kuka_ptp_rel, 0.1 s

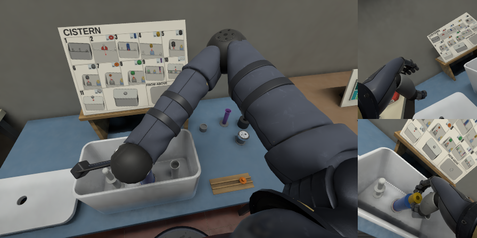R joints 96 14 -109 132 55 -98 134, 380 -22 202, 1 1 -100, 97 -23 0, 29, tips 16 25 124, 24 68 125, 6 70 125, -10 43 56, -22 42 51. L joints -51 62 65 125 -70 40 161, 429 382 364, 47 -36 -81, -77 28 -57, 65, tips 15 -6 124, 21 -86 126, 4 -87 126, -13 -87 122, -27 -87 110. Torso joints 699. Base. Head -26 49. Camera 120 -33 667, 59 -28 -76, -44 -90 0

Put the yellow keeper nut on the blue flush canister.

R: PTP_REL {A1 1.32, A2 3.71, A3 -0.80, A4 0.51, A5 -1.07, A6 8.11, A7 -12.41}
R: GRIP(35.1)
R: SET_thumb({thumb_x -0.2, thumb_y -1.9, thumb_z 0.1})
R: SET_index({index_x -0.1, index_y 1.8, index_z 0.1})
R: SET_middle({middle_x 0.0, middle_y 1.9, middle_z 0.1})
L: PTP_REL {A1 0.01, A2 -0.01, A3 -0.02, A4 -0.03, A5 0.04, A6 0.01, A7 -0.05}
